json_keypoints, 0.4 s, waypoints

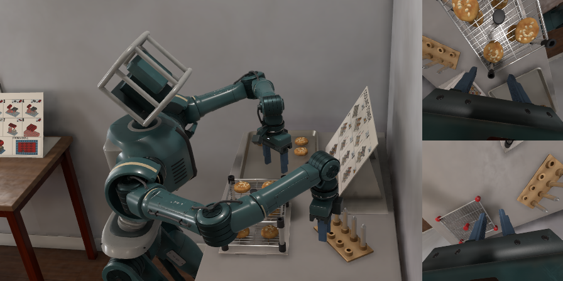R 551 -241 181, 0 0 -100, 28 96 0, 29. L 406 82 190, 0 0 -100, -70 71 -1, 68. Base. Camera 539 -1399 1127, -19 85 -49, 98 16 -11
{"right": {"points": [551.9, -241.4, 301.3, 544.6, -264.6, 181.3, 558.3, -218.0, 181.2]}, "left": {"points": [405.9, 82.4, 310.2, 375.6, 113.0, 189.9, 437.3, 50.9, 190.4]}, "base": [0.0, 0.0, 0.000]}

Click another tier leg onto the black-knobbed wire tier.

{"left": {"points": [435.1, 238.5, 298.7, 404.3, 269.4, 178.6, 466.2, 207.4, 178.8]}, "base": [0.0, 0.1, 0.000]}
